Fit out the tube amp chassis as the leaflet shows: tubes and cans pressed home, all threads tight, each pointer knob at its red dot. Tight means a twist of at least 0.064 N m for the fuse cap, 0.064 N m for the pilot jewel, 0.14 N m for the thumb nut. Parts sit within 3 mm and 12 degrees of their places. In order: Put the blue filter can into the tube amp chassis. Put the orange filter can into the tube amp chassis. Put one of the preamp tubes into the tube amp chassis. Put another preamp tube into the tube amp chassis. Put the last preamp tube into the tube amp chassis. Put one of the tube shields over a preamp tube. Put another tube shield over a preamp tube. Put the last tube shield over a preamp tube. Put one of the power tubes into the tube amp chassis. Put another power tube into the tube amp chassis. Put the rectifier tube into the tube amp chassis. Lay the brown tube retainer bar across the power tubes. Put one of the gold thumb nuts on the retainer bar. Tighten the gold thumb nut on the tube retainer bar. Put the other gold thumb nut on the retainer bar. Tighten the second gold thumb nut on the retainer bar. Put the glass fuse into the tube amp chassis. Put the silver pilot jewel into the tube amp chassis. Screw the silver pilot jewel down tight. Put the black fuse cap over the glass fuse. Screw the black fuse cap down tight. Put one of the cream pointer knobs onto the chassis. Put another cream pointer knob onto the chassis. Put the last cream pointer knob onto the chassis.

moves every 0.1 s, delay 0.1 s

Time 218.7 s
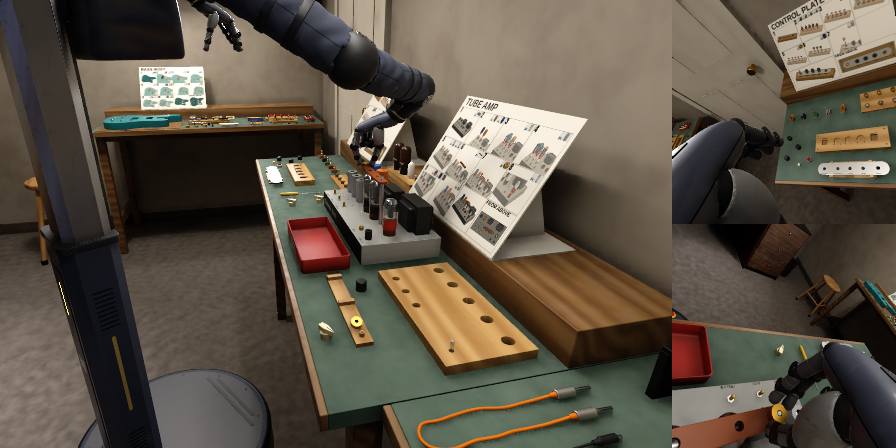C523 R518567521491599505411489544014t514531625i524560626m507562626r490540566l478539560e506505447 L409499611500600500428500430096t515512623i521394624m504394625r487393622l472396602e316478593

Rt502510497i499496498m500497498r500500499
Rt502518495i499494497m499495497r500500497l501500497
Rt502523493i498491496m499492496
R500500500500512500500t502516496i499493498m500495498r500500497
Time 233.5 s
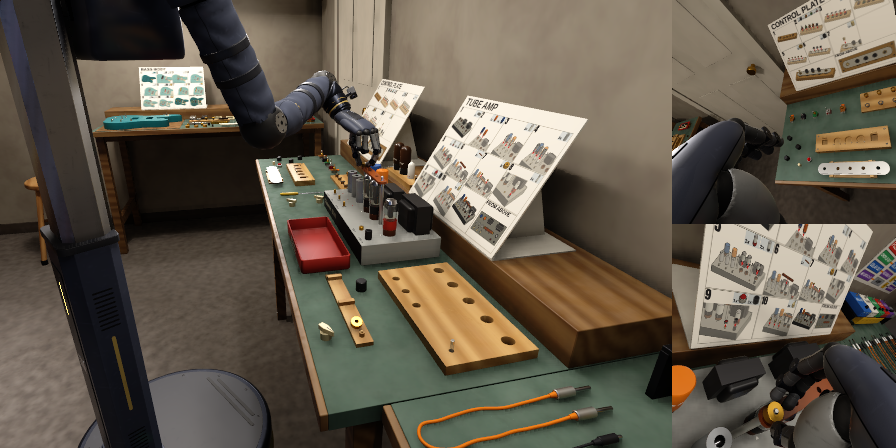C523 R518568521508600494580490441021t512530624i524566626m506565625r490541562l479540555e463536465 L409499611500600500428500430096t515512623i521394624m504394625r487393622l472396602e316478593

Rt503495500i500502500m500503500r500500502l500500502
Rt501499500
Rm500499500r500500502
Rt499502500r500500502l500500501
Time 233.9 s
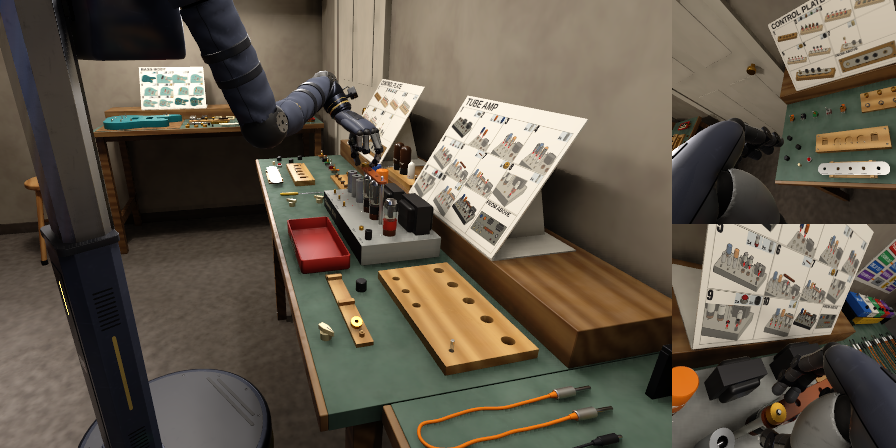C523 R518568521508599494580490441033t516522624i524570626m506571625r490541564l478540558e463536465 L410499611500600500428500430096t515512623i521394624m504394625r487393622l472396602e316478593

Rt499501500l500500501
hold
hold
R500500500500477499500l501499501
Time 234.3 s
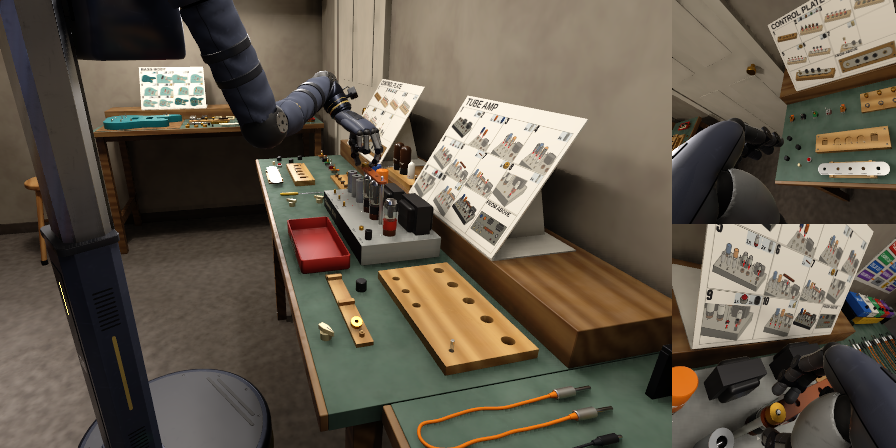C523 R518568521508600494580490441031t515524624i524570626m506570625r490541566l478540559e463536465 L410499611500600500428500430096t515512623i521394624m504394625r487393622l472396602e316478593

R500500499500454499500
R500500497500445500500e519501432
R500500497500444500500
R500501498500443500500
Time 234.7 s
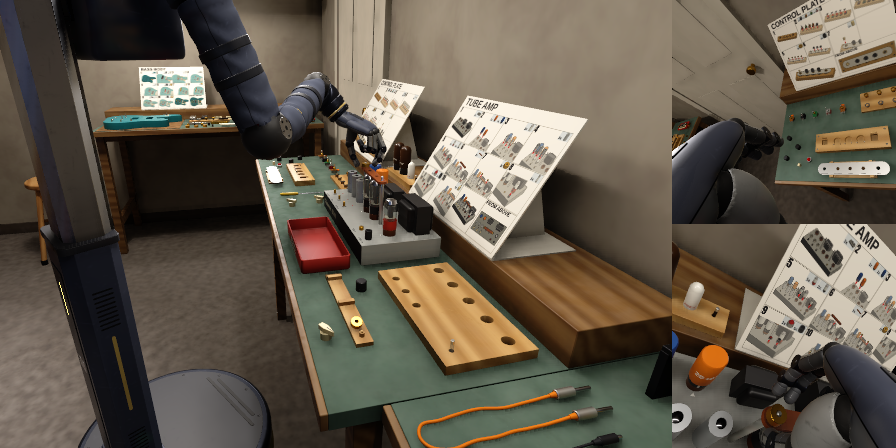C523 R518568521511599500599489499031t515524624i524570626m506570625r490540566l479539559e467537448 L410499611500600500428500430096t515512623i521394624m504394625r487393622l472396602e316478593

R499500499500443500500e537470437
R499500500501443501500
R500500499501444501500
R501499498501451501500
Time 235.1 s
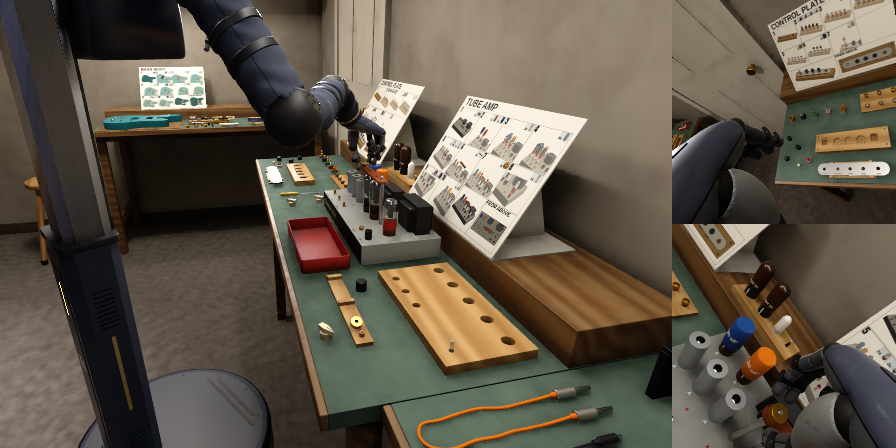C523 R518569522507600506567490573031t515524624i524570626m506570625r490540566l479539559e482526423 L410499611500600500428500430096t515512623i521394624m504394625r487393622l472396602e316478593

R502498498501459501500
R501499499501463501500
R502499499501465501500
R504499499500466500500
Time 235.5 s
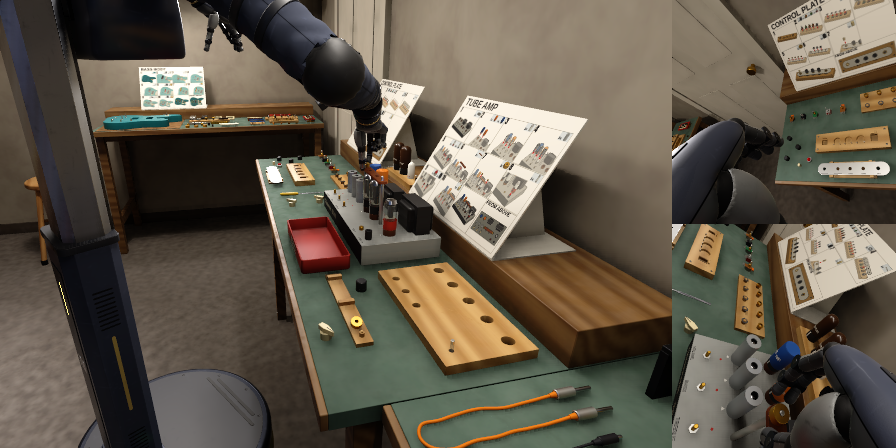C523 R517568521502600509513490599031t518523625i524570626m506570625r490540566l479539559e498508416 L410499611500600500428500430096t515512623i521394624m504394625r487393622l472396602e316478593

R505500499500466500500t496501500
R506500499501463500500t492500500
R506500500501458500500t489500500
R507500502501452500500t488498500
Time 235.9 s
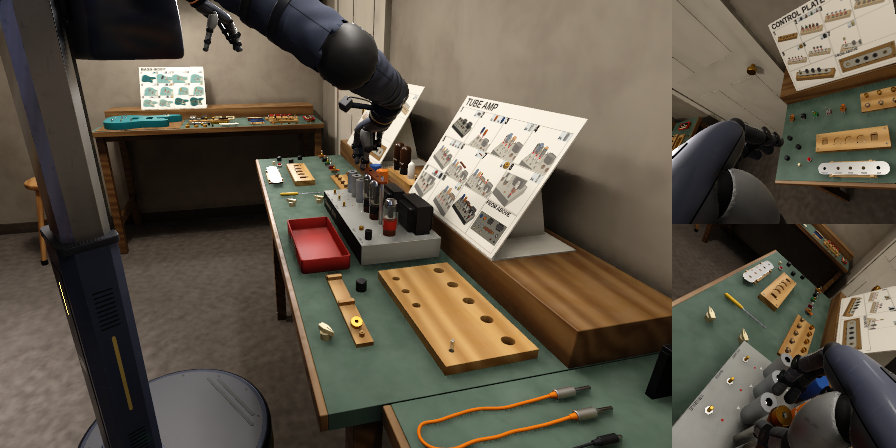C523 R516568520496600508463491592028t526527624i524570626m506570625r490540566l479539559e504503422 L409499611500600500428500430096t515512623i521394624m504394625r487393622l472396602e316478593

R509500503501447500500t486495500
R509500504501451500500t484500501i500494500m500495500
R504501503500470501500t494501501
Ri500494500m500494500
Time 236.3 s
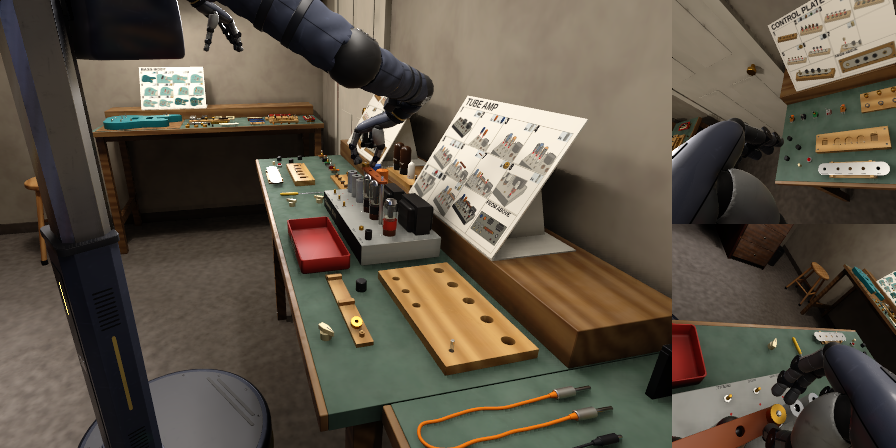C523 R518568521491599505413490548025t514527624i524567626m506567626r490540566l479539559e507504444 L410499611500600500428500430096t515512623i521394624m504394625r487393622l472396602e316478593

Rt501504500i500494500m500494500
Rt501505500i500494500m500494500
Rt501505500i500494500m500494500
Rt501500500i500494500m500499500
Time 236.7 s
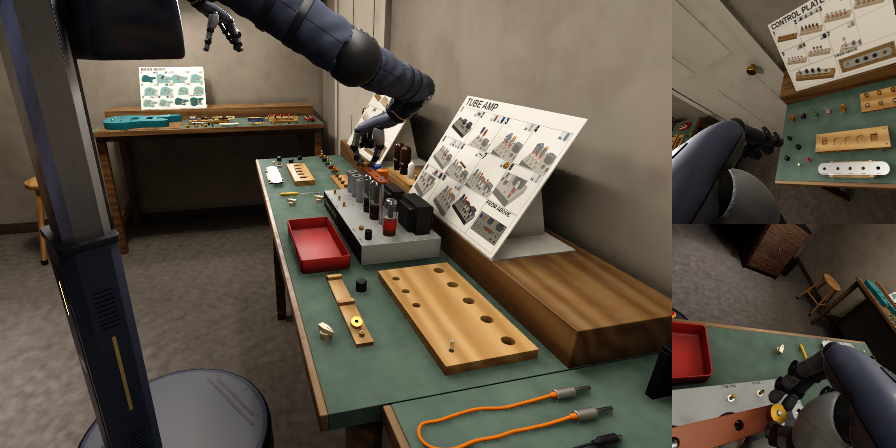C523 R518568521491599505411490545015t514531625i524560626m506561626r490540566l479539559e507504447 L409499611500600500428500430096t515512623i521394624m504394625r487393622l472396602e316478593

Rt501503499i500497499m500498499
Rt501510497i499496498m500495497r500500499l500500499
Rt501517495i498493497m499492497r500500497l500500497
R500501499500507500500t501519494i497491497m499491496l501500497
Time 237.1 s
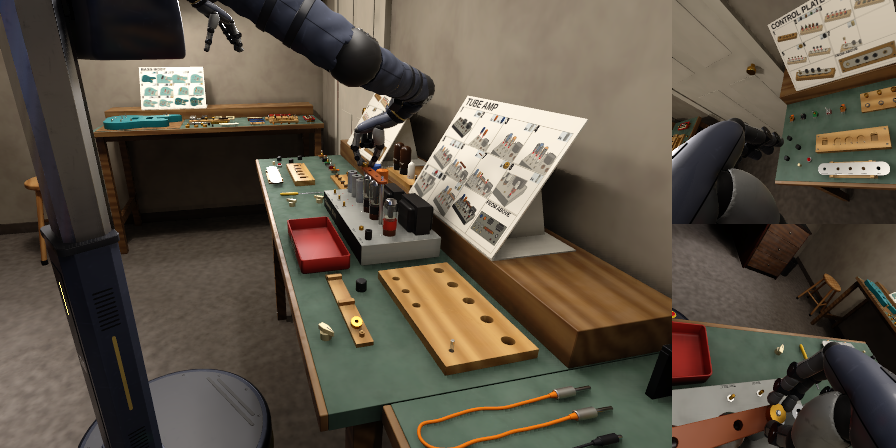C523 R518568521491599505411490545013t515531625i525558626m507560626r490540566l479539559e507504447 L410499611500600500428500430096t515512623i521394624m504394625r487393622l472396602e316478593

R500501500500527500500t501514496i498493498m499493497r500500497
R500501499500545500500m500493497r500500497l501501498
R500501499500551500500t504515496i498492497m500492497l501500498e492499444
R500501499500549500500t508517495i498491496m500491496r500500497l500500498
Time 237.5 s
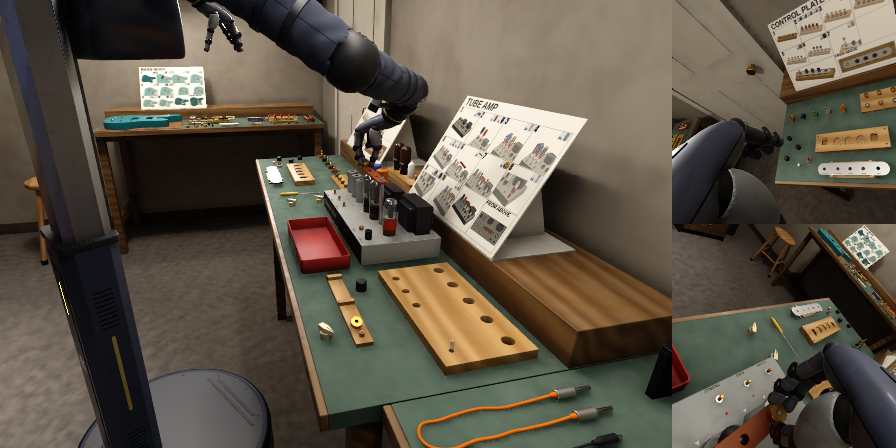C523 R518568521494600507439490579011t509533624i524558626m506560626r490540562l479540556e505505435 L410499611500600500428500430096t515512623i521394624m504394625r487393622l472396602e316478593

R499501499501544500500t511517495i497489496r500500497l500500498
R497501498501539500500t513516495i497487495l500500498e490501471
R495500498501537500500t515515496i497485495m500496499r500501497l500501498e481516479
R494500498500537501500t510513496i498488496m500497499e474526487
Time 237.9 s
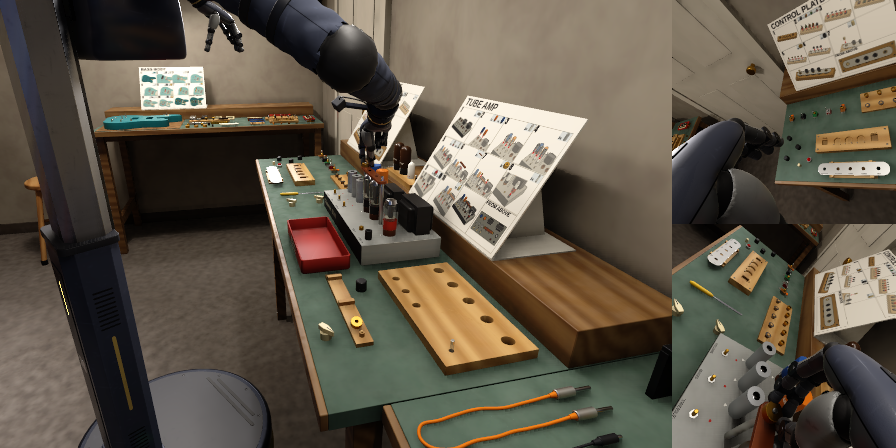C523 R519568522500600510496490599002t507539622i524559626m506553623r490540559l479539553e503504419 L410499611500600500428500430096t515512623i521394624m504394625r487393622l472396602e316478593

R494501499500537501500e471531494
R494501500500538500500
R494501501500544500500t510512497m500496499r500501499l500501499
R495501502500551500500
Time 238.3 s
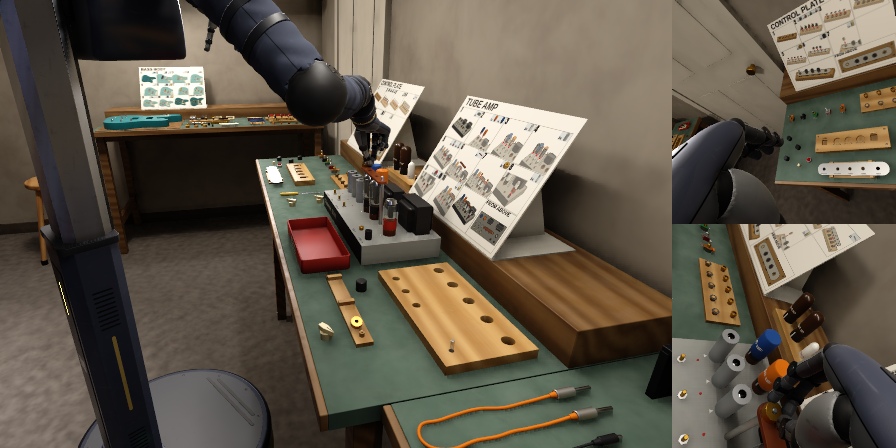C523 R519568521505599509549490586001t506540622i525560626m506553623r490541557l479540552e491516416 L410499611500600500428500430096t515512623i521394624m504394625r487393622l472396602e316478593

R495501502500556500500
R495501502500557499500t510512496i497488496r499501499
R496501503500557499500e461527564
R497501504500557500500e475514568
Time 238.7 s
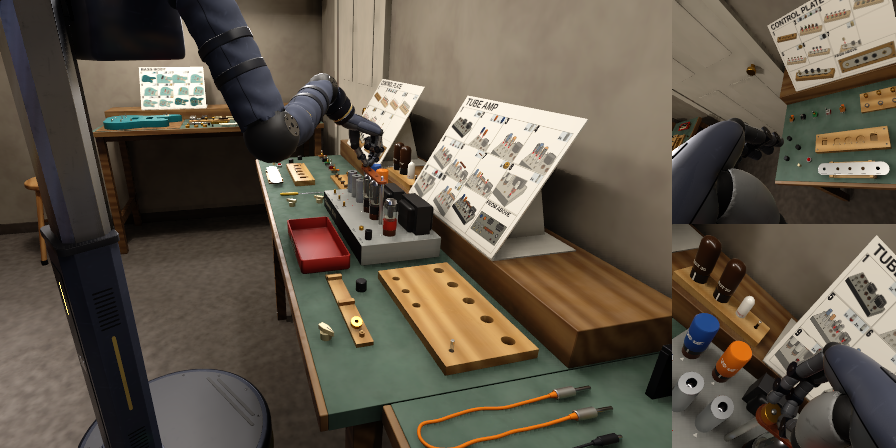C523 R519568520510599503596489524000t506541622i525559626m506553624r490542556l478541551e471534432 L410499611500600500428500430096t515512623i521394624m504394625r487393622l472396602e316478593

R498501504499557500500e483503570
R498503504499556501500i497490497m499494497e486495570
R497503504499540500500t510505499i498495498m499497498r500500501l500500501
R496502504499518500500t508493503i499505500m500505500r500499502
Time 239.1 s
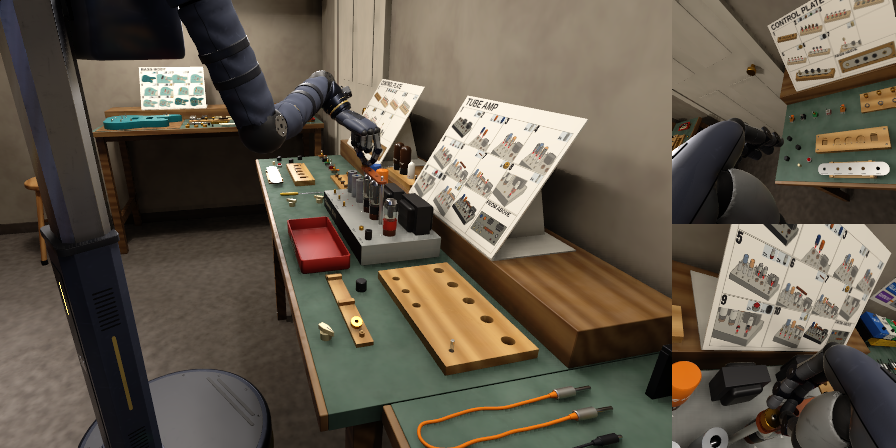C523 R519567520509599495584490447000t506545620i524554625m506555625r490542556l478541551e463537460 L410499611500600500428500430096t515512623i521394624m504394625r487393622l472396602e316478593

R497502504t506482504i501512501m501513501r500499505l501498504
Rt505478504i502515500m501513500r500498508l501498507
Rt506474505i500512500m500510501
Rt509474505i499506500m500504500r500499505
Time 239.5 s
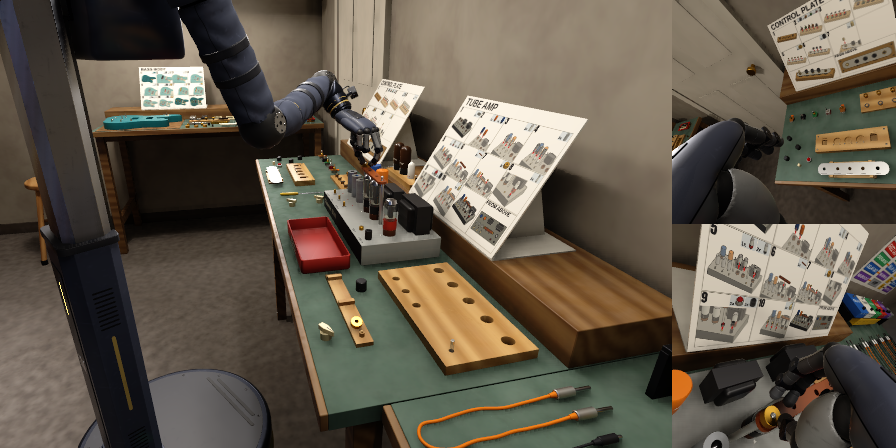C523 R518567521509599494580489441016t508536621i525567625m507567625r490540563l479539557e462536466 L410499611500600500428500430096t515512623i521394624m504394625r487393622l472396602e316478593

Rt508487502i499501500l500500502
Rt503500500
Rt500505500i500499500
Rt499506500
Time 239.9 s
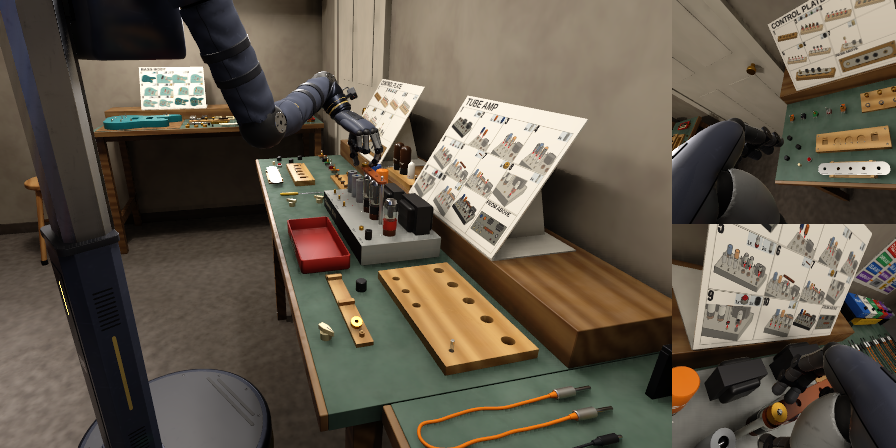C523 R518568522509599493580489441036t516519625i524570625m506570625r490540566l478539559e462536466 L410499611500600500428500430096t515512623i521394624m504394625r487393622l472396602e316478593

hold
hold
hold
hold
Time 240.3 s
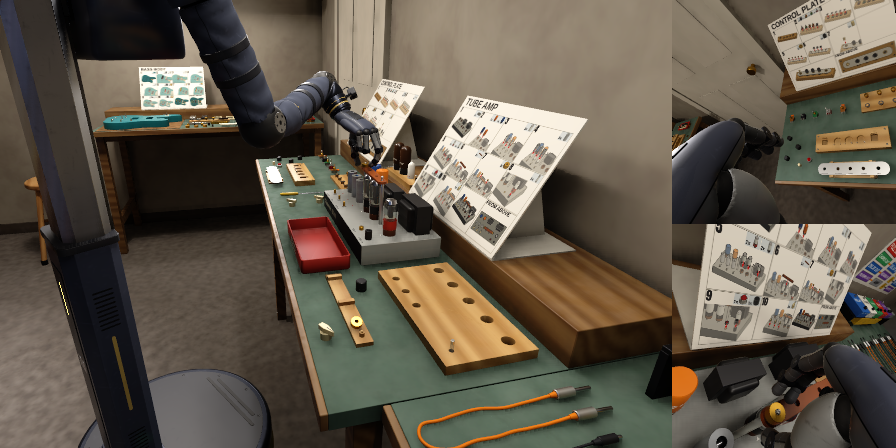C523 R518568521509599493580489441031t515523625i524570625m506570625r490540566l478539560e462536466 L410499611500600500428500430096t515512623i521394624m504394625r487393622l472396602e316478593

R500500499500478500500
R500500499500456500500
R500500497500447500500e517503434
R500500497501446500500
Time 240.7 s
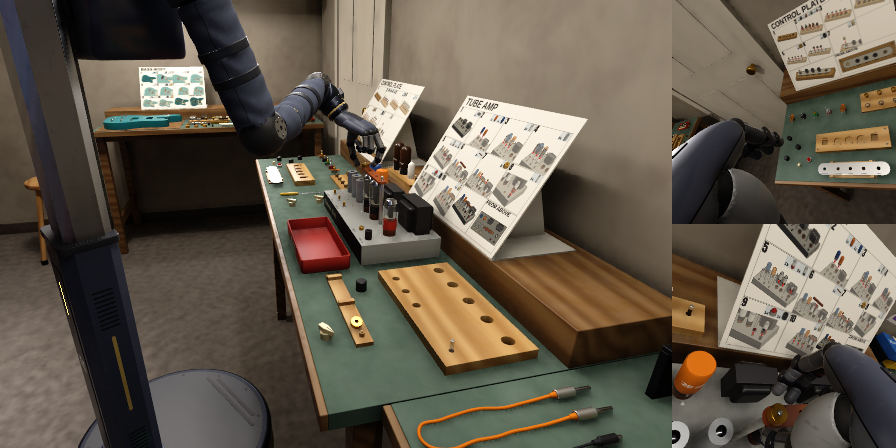C523 R518568522511599497597489477031t515524625i524570625m507570625r490540566l478539560e463537456 L410499611500600500428500430096t515512623i521394624m504394625r487393622l472396602e316478593

R500500498501446501500
R499500499500450501500t500505500i500495500m500496500e532477442
R499499500501468500500t500506500m500495500
R500499500501488500500t500506500i500494500
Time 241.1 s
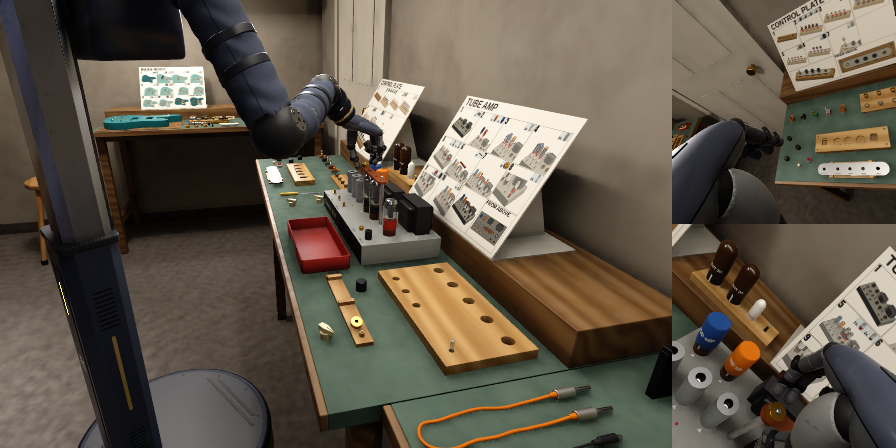C523 R518568521510599504587490548027t515526625i524567626m507568625r490540566l478539560e475532430 L410499611500600500428500430096t515512623i521394624m504394625r487393622l472396602e316478593

Rt500506500i500494500m500495500
Rt499505500i500494500m500495500
Rt499506500i500494500m500495500
Rt500500499i500498500m500495500
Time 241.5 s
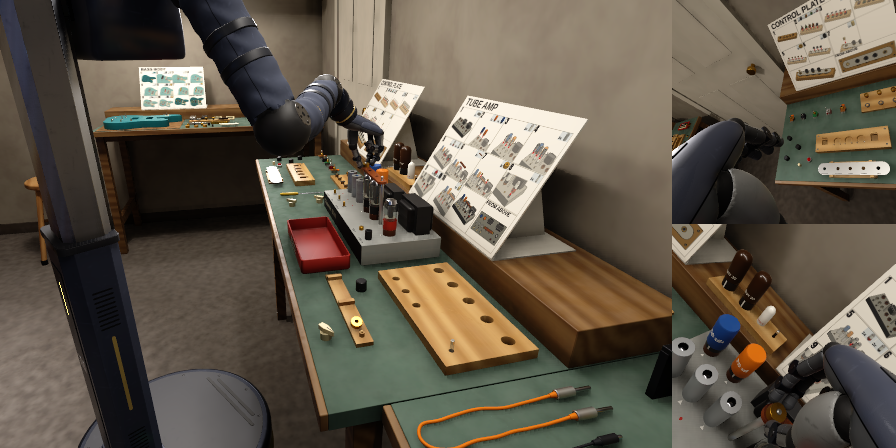C523 R518568521509599505585490552015t515531625i524561626m507562625r490540566l478539560e477530426 L410499611500600500428500430096t515512623i521394624m504394625r487393622l472396602e316478593

Rt501508498i499497499m500498499r500500499
Rt502514495i498494497m499495497r500500497l501500497
Rt502520493i498491496m499493496
R500500500500503500500r500500497
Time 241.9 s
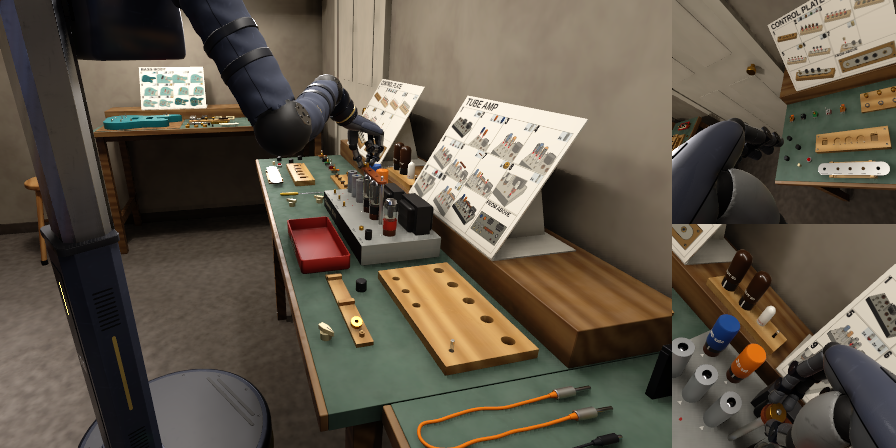C523 R518568521509599505585490552013t515532625i524560625m506560625r490540564l479539558e477530426 L410499611500600500428500430096t515512623i521394624m504394625r487393622l472396602e316478593

R501500500500521500500r500500497l501500497
R501500500500542500500t502517494
R501499501500552500500i498491497r500500497
R501499501499554499500r500501497l500500498e476510565
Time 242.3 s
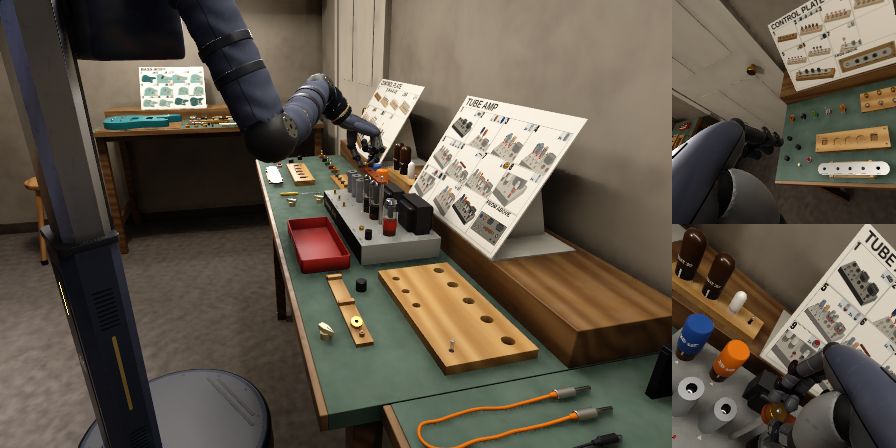C523 R518568521510600502599490514011t512534624i525559625m506560625r490540561l479539555e470535436 L410499611500600500428500430096t515512623i521394624m504394625r487393622l472396602e316478593

R501499501499554499500t507517494l500500498
R501499500499550500500t507513496i498494498m500495498r500500498
R500499500500532500500t504504499i499498499m500499499r500499501l500500501
Rt502499500i500501500m500502500
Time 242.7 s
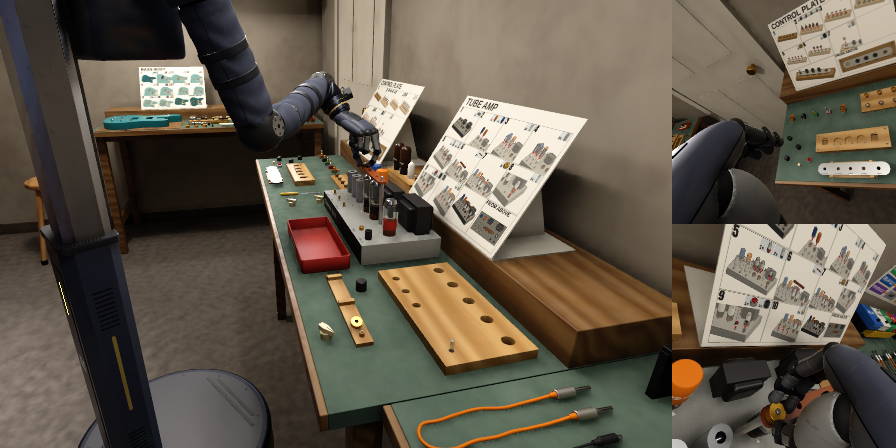C523 R518568521508599494582490444009t509534623i524559625m506559624r490540558l479539553e461537462 L410499611500600500428500430096t515512623i521394624m504394625r487393622l472396602e316478593

Rt502497501i500502500m500503501
Rt503496501i500503500m500504501
Rt502496500i500504500m500505500
Rt503492500i500508500m500507500r500500503l501500502
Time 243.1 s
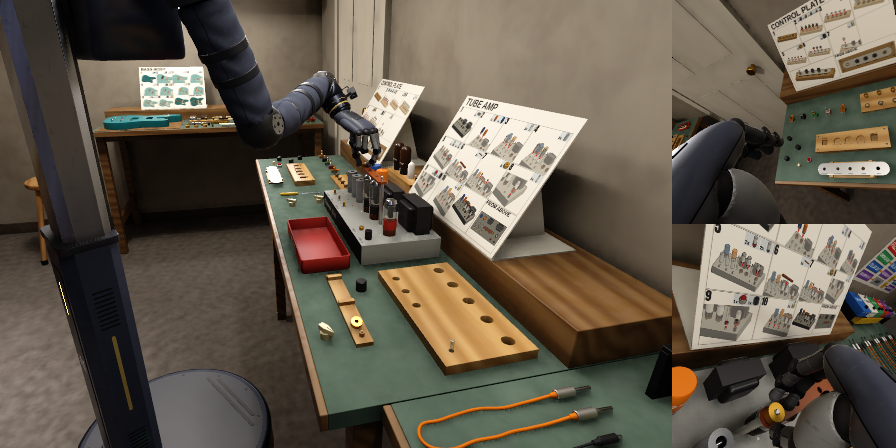C523 R518568521509599494580490441017t510531624i525562625m506563625r490539560l478539554e461536466 L410499611500600500428500430096t515512623i521394624m504394625r487393622l472396602e316478593

Rt503493500m500506500l500500503
Rt503496500i499504500r500501503l500500503
Rr500501503l500500503
Rt501500500r500501503
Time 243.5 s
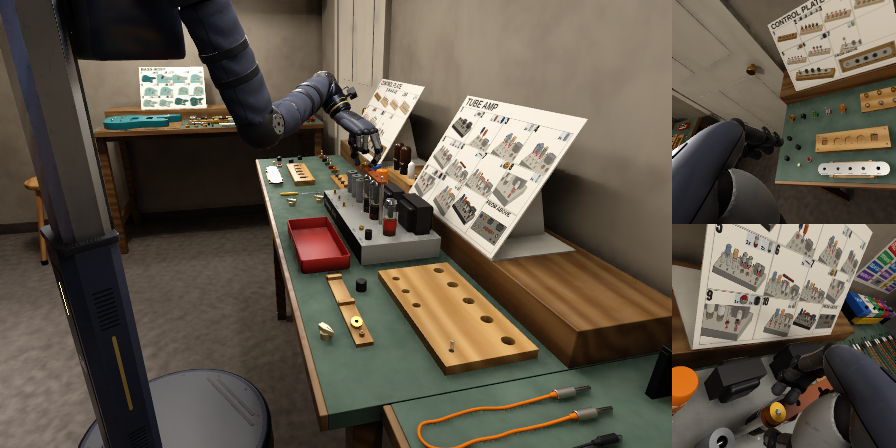C523 R518568521509599494580490441030t514524624i524569625m506569625r490540563l478539557e461536466 L410499611500600500428500430096t515512623i521394624m504394625r487393622l472396602e316478593

Rr500500502
Rl500500501
Rt501500500r500500501
hold
R500500500500497500500
R501499500499479500500e507504475
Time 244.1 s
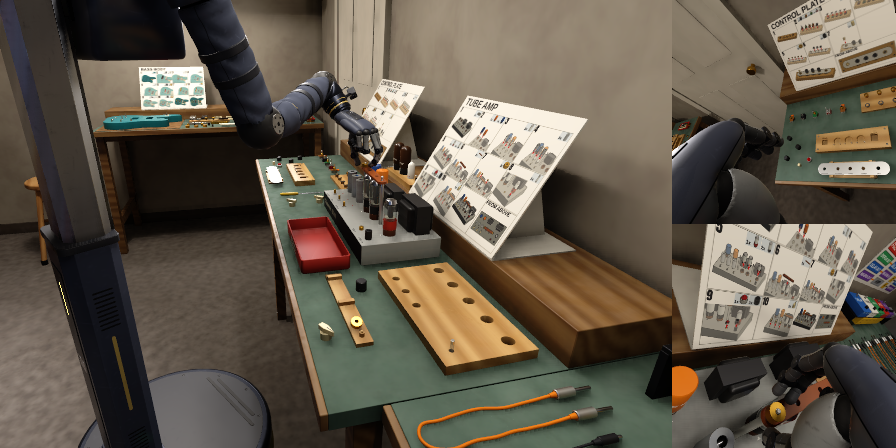C523 R518568521509599494580490441030t515524624i524569625m506569625r490540566l478539559e461536466 L410499611500600500428500430096t515512623i521394624m504394625r487393622l472396602e316478593

R501499500499459500500
R501499498500448500500
R500499498501446501500e522494434
R500500498501446501500
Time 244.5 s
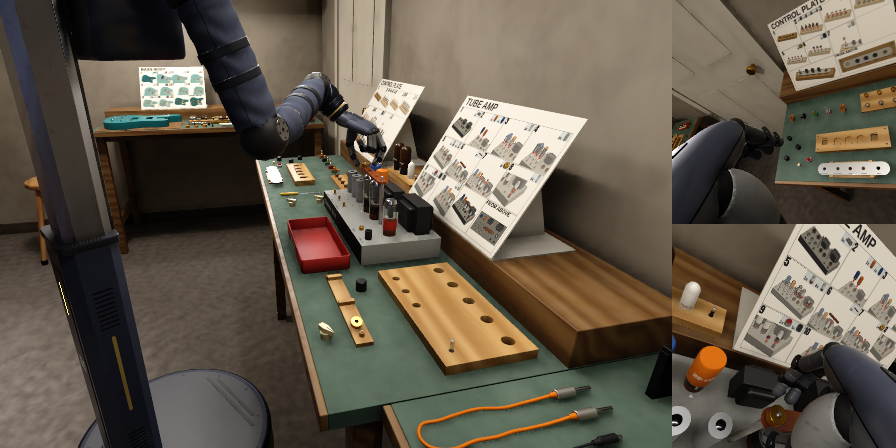C523 R518568522511599499599489497030t515524624i524569625m506569625r490540566l478539559e465538449 L410499611500600500428500430096t515512623i521394624m504394625r487393622l472396602e316478593

R500500499500446500500
R499500500501446500500e540467445
R500499500501447501500
R501498499501451501500
